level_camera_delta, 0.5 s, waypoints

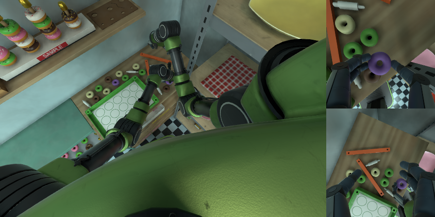R -15 631 607, 11 93 34, 95 0 -31, 86, tips 0 -52 145, 12 51 146, -12 51 147. L 44 787 484, 0 94 35, 100 1 -2, 45, tips 0 31 145, 12 -30 146, -12 -34 146. Base. Camera 848, 0 94 33, 100 0 0

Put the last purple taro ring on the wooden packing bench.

R500500500t500500500i500500500m500500500 L513539510500504499485t500492498i500504499m500508499 B500500500
